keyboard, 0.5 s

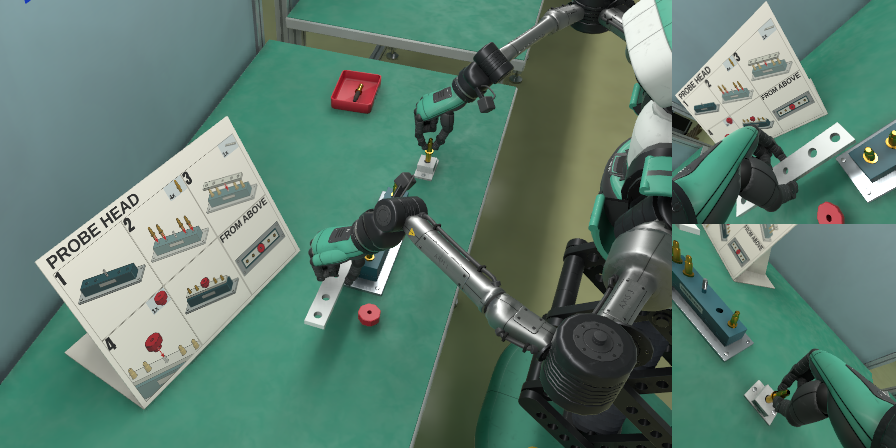R 202 964 1184, 0 100 0, -100 0 6, 0, tips 15 36 124, 16 57 125, 7 45 63, -10 43 56, -22 42 51. L 2 927 788, 0 100 0, 94 0 -33, 17, tips 15 -24 124, 15 -67 125, 7 -45 63, -10 -43 56, -22 -42 51. Base. Camera 1036, 0 71 70, 100 0 0

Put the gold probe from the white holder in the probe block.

R> r10 w1 L> x15
